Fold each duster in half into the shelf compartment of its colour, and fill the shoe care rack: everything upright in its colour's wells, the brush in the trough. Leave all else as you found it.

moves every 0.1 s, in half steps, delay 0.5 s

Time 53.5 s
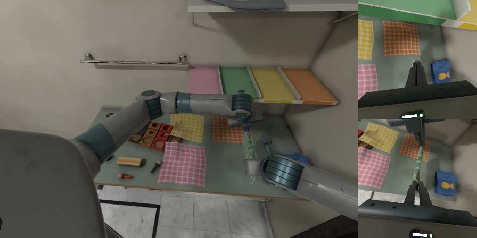C545 R575649336519581556598483491012e626582244 L579649383543584533590457491002e467603375

R505426497499500491500 L502426496498500475500
R504424499499500491500 L503426498499500477500
R504422502500500493500 L504424499500500478500
R503422505500500493500 L506422501498500479500e487486506
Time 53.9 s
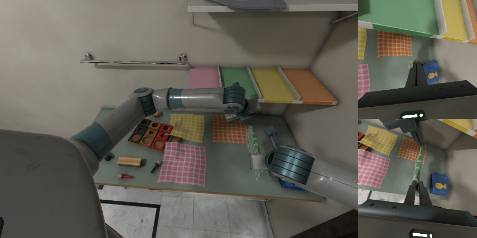C545 R576636335523580556597479491012e626574244 L580637382555577532582444493002e460602378

R503420505500500493500 L505420504498500479500e486484507
R505420504500500493500 L503420505498500479500e486482507
R507420503499500491500 L503422505498500479500
R507420503 L505422504498500479500
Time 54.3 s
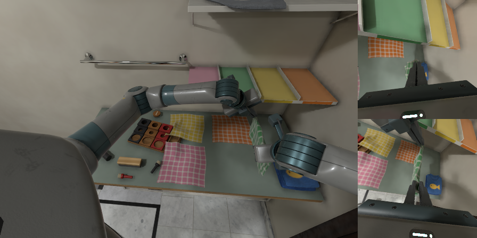C545 R577624334527579555596474491012e624565244 L581624381566569531574433493002e457601379

R508420504500500493500 L507422503498500479500
R505420504500500493500e484450498 L508424504498500479500
R503422505499500491500 L506424506498500479500
R502426503 L503428505500500481500
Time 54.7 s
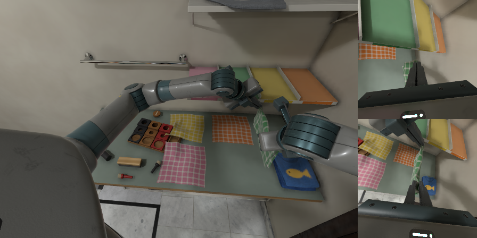C545 R578611335530578555595470491012e623556244 L582611382573561531565424494002e454598381

R502436503498500494500 L502432503498500482500
R503450501499500496500 L502446503498500487500e497490502
R503466501 L501460502499500491500
R500480500501500497500 L501478502501500494500
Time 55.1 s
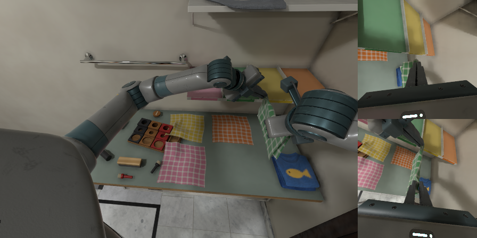C545 R580597336533577555594466491012e620547243 L583598383580552530556417495002e453596381

hold
hold
hold
hold
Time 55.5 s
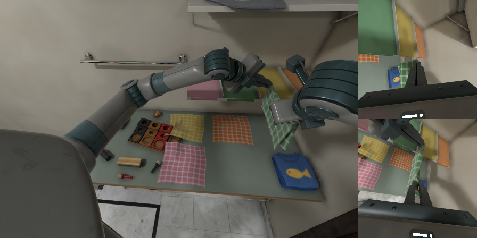C545 R580587337535576554593463492012e618542243 L584588384585545530548412496002e453594382

hold
hold
L498498497
L499498496
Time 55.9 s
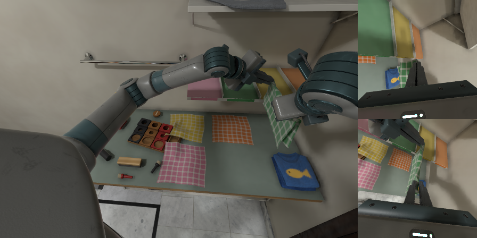C545 R580585337536576554592462492012e618542243 L584586385585543530546411495002e453594382

hold
hold
hold
hold
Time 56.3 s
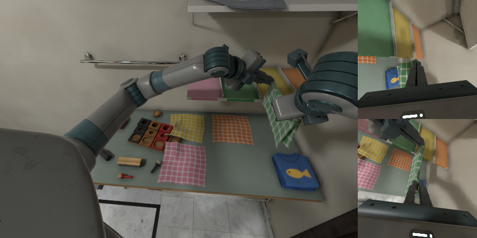C545 R580585337536576555592462492012e618542243 L584586385585543530546411495002e453594382

hold
hold
hold
hold
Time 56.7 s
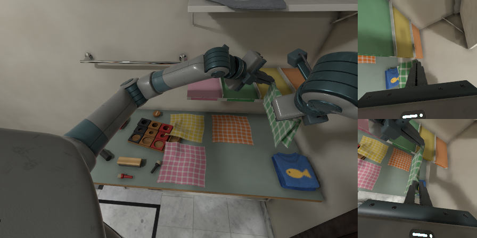C545 R580586337536576555592462492012e618542243 L585586384585543530546412495002e453594381

hold
R499496506 L499496506
R501496516 L501496516
R504496531 L505494533
R506496546 L507494548499500498500
R509494561 L509492561
R510494570 L509490568
R511492574 L511490572
R512492573e479504548 L512490573e509486499
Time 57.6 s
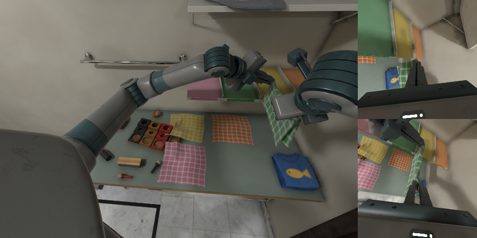C545 R581585339536576554592462492012e617542245 L585586386585543530546412495002e453594382

R512492573e478502546 L514494572501498497500e513486498
R511492572 L513494575
R511492574 L512496573
R509494575 L511494574
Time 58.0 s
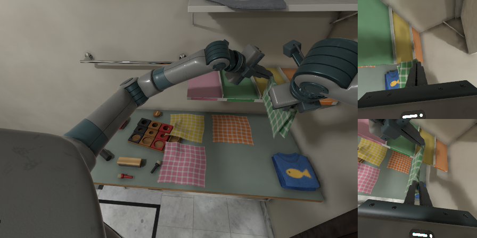C545 R583585350536576554592462492012e615543252 L587585396585543529546411496002e453593382

R507496577 L511496574
R506496575 L510496577
R506498575501500497500 L507496577
R508498574 L505498573
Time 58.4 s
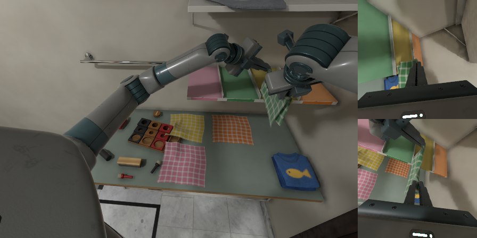C545 R585584363536576554592462492012e611543260 L590584410586542530546411496002e455591381

R508498574e458508556 L503498574
R508498574e457508555 L503498574
R508498574502500496500 L505496573
R507498572 L507496572
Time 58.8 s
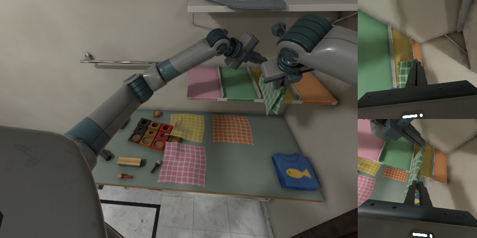C545 R587584376536576554592462492012e605544269 L592584423586542529545411496002e459588380

R507498569 L507496569
R507496565 L507496565
R507494555 L506494556
R504494543 L503496541
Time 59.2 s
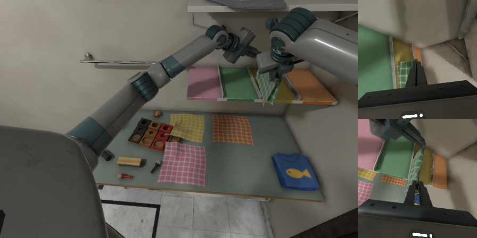C545 R588584390536576553592462492012e598545278 L593584437586542529545411496002e466585378

R505496533 L500500519e582420443
R503498527501500497500 Le555446459
R502498518
L490496492
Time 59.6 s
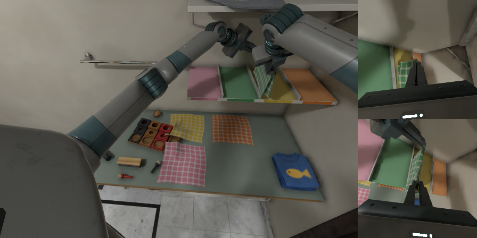C545 R589584402537576554592461492012e590547287 L594584449586542529545411496002e477577373

hold
hold
hold
hold
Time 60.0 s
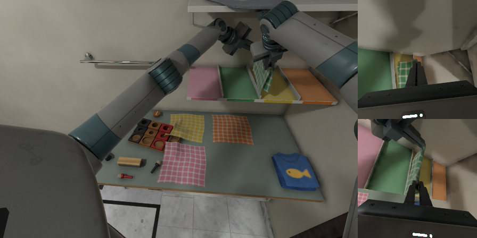C545 R590584409538575554591460492012e585548291 L596584454586542529545411496002e487567366

hold
hold
hold
R499498496
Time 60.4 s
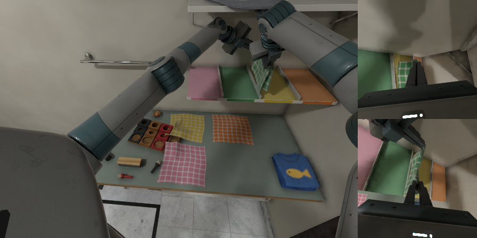C545 R590584410538575554591459492012e585548291 L595584455586542530545411496002e487567366

hold
hold
hold
hold
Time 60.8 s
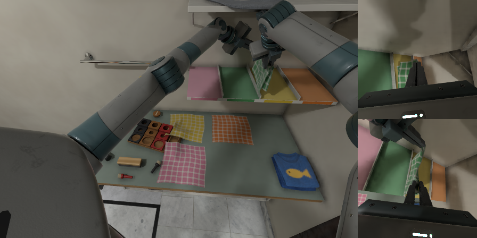C545 R590584410538575554591460492012e585548291 L595584455586542530545411496002e487567366

hold
hold
hold
hold
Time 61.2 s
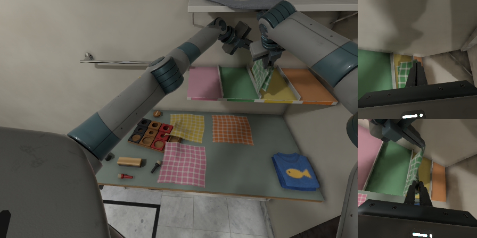C545 R590584409538575554591460492012e585548291 L595584455586542530545411496002e486567366

hold
hold
R498500497 L491502489500500500500
R497504499 L488506489
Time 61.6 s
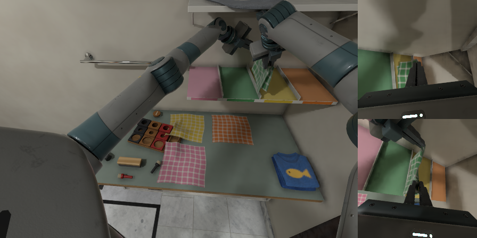C545 R590584409538575554591460492012e585548291 L595584455586542530545411496002e486567366

R494512502501500497500 L488506489501500502500
R489516502
R491512501 L492498491500502500500
R496504498
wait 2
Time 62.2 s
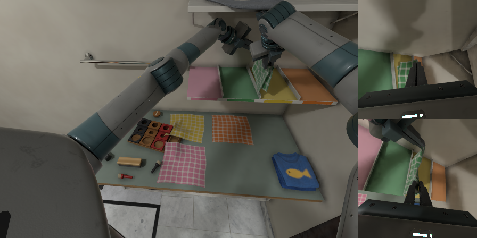C545 R590584410538575554591459492012e585549292 L595585454585543530546411496002e483569369

hold
hold
R498498497
hold
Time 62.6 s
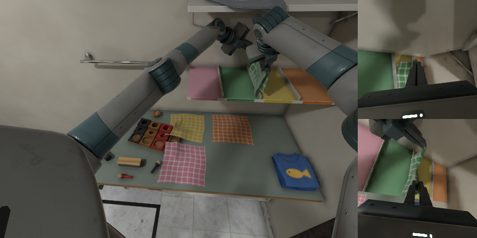C545 R589586410539575554591458492012e584550292 L594585455586543529546411496002e486568367

hold
hold
hold
hold
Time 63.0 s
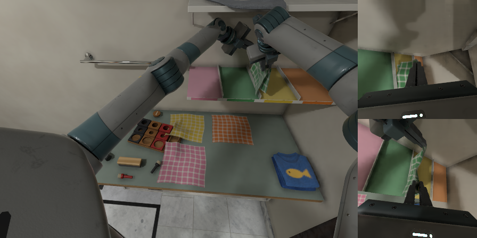C545 R589586410539575554591458492012e584550292 L595585455586543529546411496002e487567366

hold
hold
hold
hold
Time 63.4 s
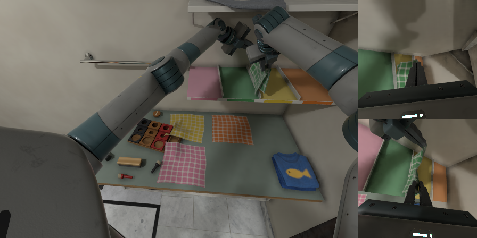C545 R589586410539575554591458492012e584550292 L595585455586543529546411496002e487567366

hold
hold
Le495510503
R498498494 L493498486 B501500500
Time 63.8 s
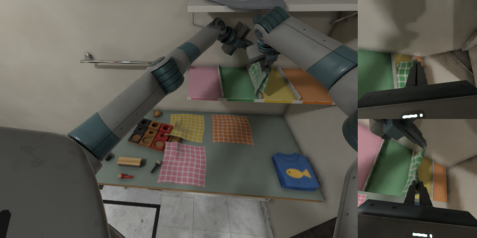C545 R589586410539575554591458492012e584550292 L595585455586543529546411496002e487567366

R498498489 L492498481 B503501500
R497498485 L492498477 B505503500
R495500482 L490502473 B507504499
R492498477 L487500470 B509504499
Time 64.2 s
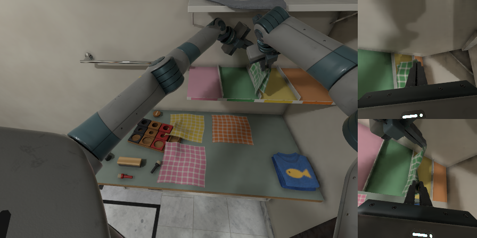C545 R589586410539575554591458492012e584550292 L595585455585543529546411496002e486567366

R493498471 L488498467e459514525 B511504500
R495498467 L491496465e464508519 B511504500
R494498468 L493496464 B510505500
R495498470 L492496467 B509505500
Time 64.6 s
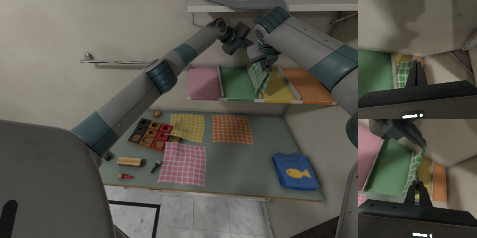C545 R589586410539574554591458492012e586549293 L595585454585543529546411496002e479573374

R492496474 L490496471 B508504500
R493498478 L493498476 B507502500
R498498482 L497498481 B505502500
hold
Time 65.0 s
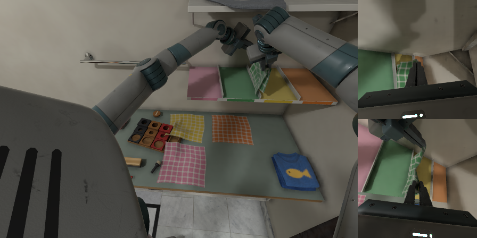C545 R590587411539574554590458492012e591549294 L595585455585543529546411496002e471575384

L498496489
hold
hold
hold
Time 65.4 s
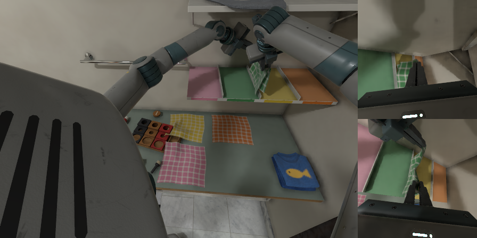C545 R589586411539574554591458492012e594548295 L594585455586543529546411496002e467576389

R501500497
hold
R499498496
hold
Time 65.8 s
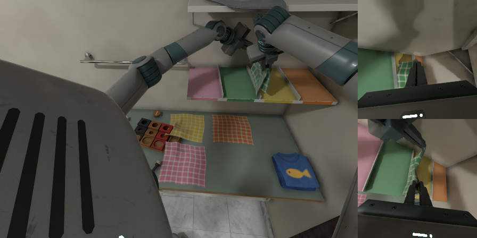C545 R589586410539575554591458492012e594548295 L594585454586543529546411496002e467576389

hold
hold
hold
hold
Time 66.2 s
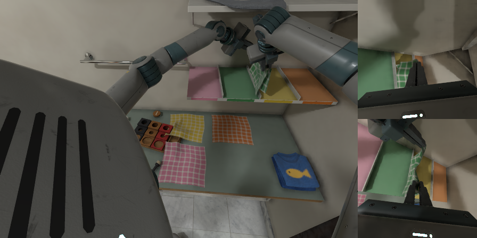C545 R590586410539575554591458492012e594548295 L594585454586543529546411496002e467576389

hold
L498498494
hold
hold
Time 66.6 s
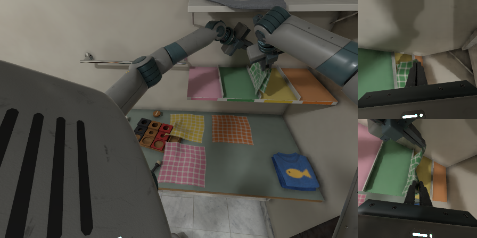C545 R590586410539575554591458492012e594548295 L594585454586543529546411496002e467576389

hold
hold
hold
R498500497 L496500498
R497502499 L496502501
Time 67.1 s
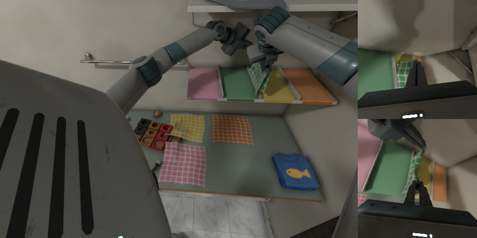C545 R589586410539575554591458492012e594548295 L594585454586543529546411496002e467576389

R496508501 L493508504501500502500
R495510503 L491514508
R492514503 L489520509501500504500
R489516505501500497500 L489524512501498504500
R485516503 L486522512502498506500
R484518501 L482522509502498506500
R481518500501500497500 L480520506502500506500
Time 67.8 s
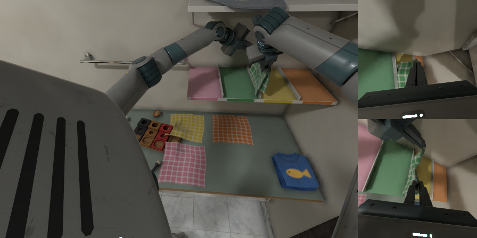C545 R589587411539575554591458492012e594549296 L594586455585543529546412496002e467577389

R479520502 L478522503502500506500
R477520501499500496500 L477520501500500507500
R476520499 L476520499501500509500
R476520499499500496500 L474518498501500509500
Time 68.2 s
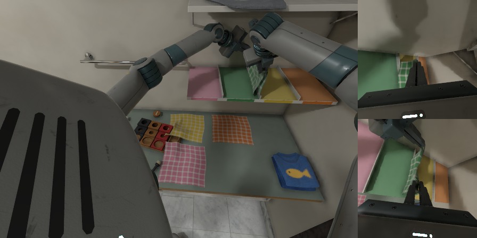C545 R587590412540574554590457492012e593550297 L592591458584546530549413495002e467578389

R477520498 L474518498501500509500
R477520498499500496500 L474518498500500507500
R476518499 L476518499500500507500
R474520500499500496500 L474518498500500507500
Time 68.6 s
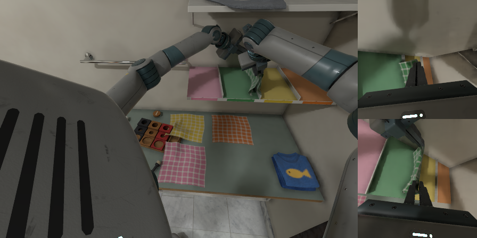C545 R584594413541573554589456492012e592552299 L588595459582549530552415495002e464579390

R476520499 L474518498501500509500
R476522499499500496500 L473518499501500509500
R476520499 L473518499501500509500
R476520499499500496500e481508515 L474520498501500509500
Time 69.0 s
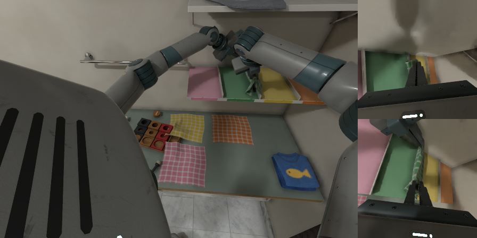C545 R580598413543573554588454492012e590554301 L584598459580553530556418495002e461580391

R476518499 L474520498501500509500
R476518499501500497500 L474520498e491502504
R476518499501500497500 L474518498500500507500
R476518499499500496500 L474518498501500509500
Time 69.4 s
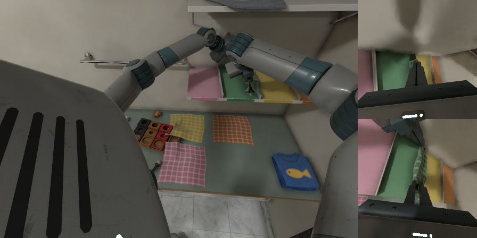C545 R575602413545572553587452492012e587555304 L580602460577556530560420495002e458580392

R474518498 L474520498501502509500
R474516498501500497500 L474518498501500509500
R473516499501500497500 L473518499501500509500
R473516499499500496500 L474516498501500509500
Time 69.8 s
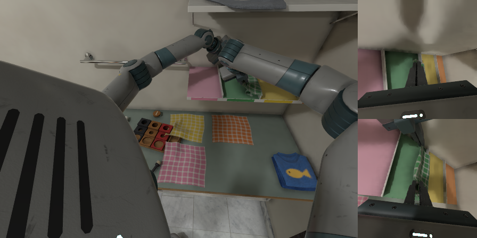C545 R571605414546571553586450492012e585556306 L575606460574559531564423494002e454581393

R476516499 L474516498501500509500
R477516498499500496500 L476516499501500509500
R479514497 L478514500501500509500
R483510497 L483510499
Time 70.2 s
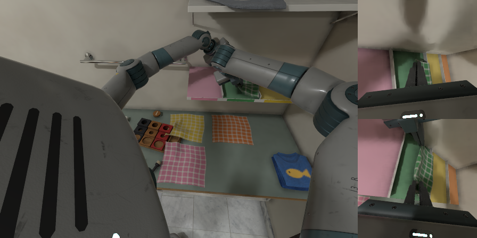C545 R567609414548570553585448492012e582557308 L571610461571563531567426494002e452581394

R489504498 L488506496501500504500
hold
hold
hold
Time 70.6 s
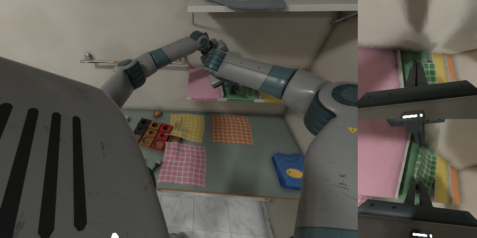C545 R562612415549569553584446492012e579559310 L567613461568566531571430493002e450581394

L499498496
hold
hold
R499498498
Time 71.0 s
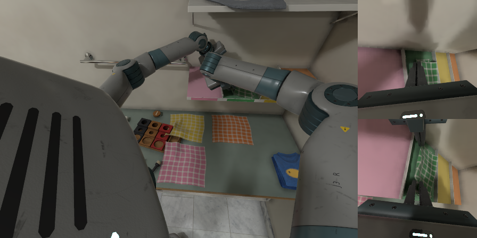C545 R561613415550569553584446492012e578559311 L565614461567568531573432493002e449581394

R497498499501500502500 L498496497
R496500501501500504500 L494496502501500502500
R494500502502500506500 L491496504501500504500
R493500504501500509500 L490496507
R493500504501498509500 L488498508502500506500
R493498504501498509500 L488498508
R493498504501500509500 L490498507502500506500
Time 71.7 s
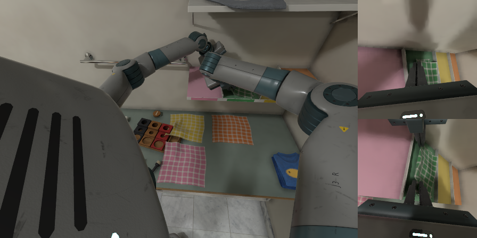C545 R560613415549569553584447492012e578560311 L564614462566568531573432493002e449581394

R492498503 L492496503
R494500502502500506500 L493496500
L496496498501498502500
hold
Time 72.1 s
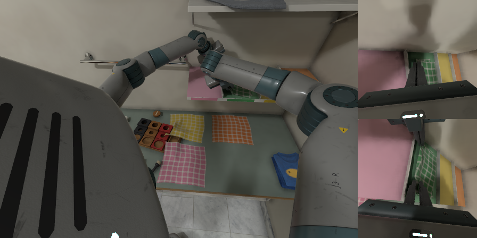C545 R559614417545571553587451492012e578560311 L562614464565570531575434493002e449580394

hold
hold
hold
hold
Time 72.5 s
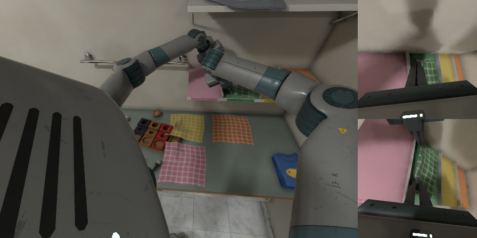C545 R558614418543573554588454492012e578561311 L561614465563571532576435493002e450580394

hold
hold
L501496494
hold
hold
R499490496500500500515 L498492494501502497517
R501486494 L497488492
L497490492501502497500
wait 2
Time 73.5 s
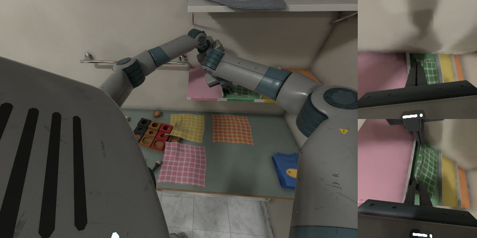C545 R558614418542573554589454492012e578561311 L561614465563571532576435493002e450580394

R501496497 L499496496
R498490494 L497490495499500498500
R493482490 L492480491499500496500
R487472484 L486472485500500493500
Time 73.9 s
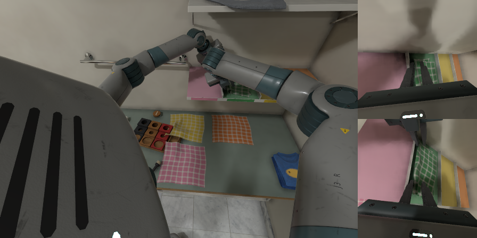C545 R558613418543573554589454492027e578561311 L561613464564570532575434492019e448580394

R485466481 L481466479501500490500
R482462476e493476497 L480464473500500488500e460498505
R481460472e496472493 L480464465500500488500
R484460465 L482464459498500489500
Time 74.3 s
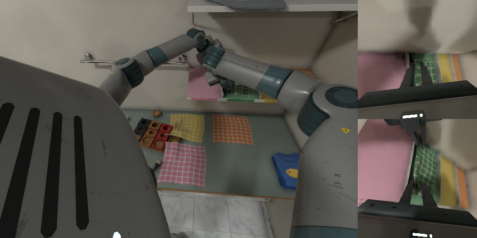C545 R558612417542573554589454492027e578560311 L561612464565569531574434492019e447580394

R487460458 L484468453498500489500
R490468452 L490474449498502489500
R494474454 L493480449499502491500
R495484467 L495488463
